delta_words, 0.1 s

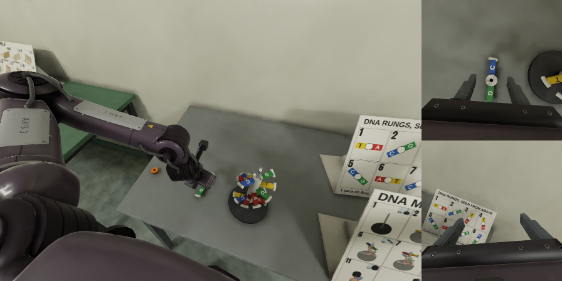R 799 164 36, 8 20 98, 90 -43 1, 110. L -23 551 326, 24 89 39, 85 1 -53, 60. Base. Head 26 47. Camera 619, 0 73 68, 100 0 0

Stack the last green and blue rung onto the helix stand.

R right 0 tipaway 0 L down 1 tipaway 0 E500500
